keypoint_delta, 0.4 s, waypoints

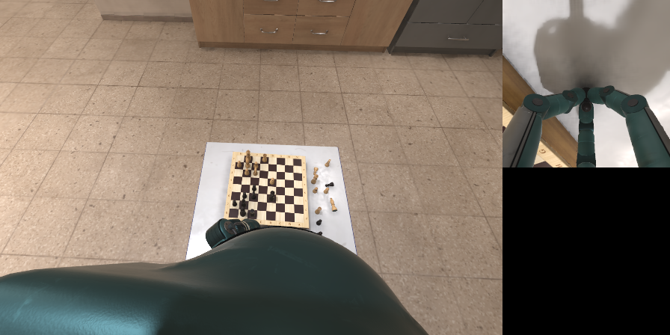R -16 842 197, 0 100 0, -88 0 -47, 5, tips 0 -10 152, 9 5 152, -10 6 152. Camera 1264, 0 86 52, 100 0 0

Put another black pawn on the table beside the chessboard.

R500500500510501505491501495t500494500i506503500m494503500
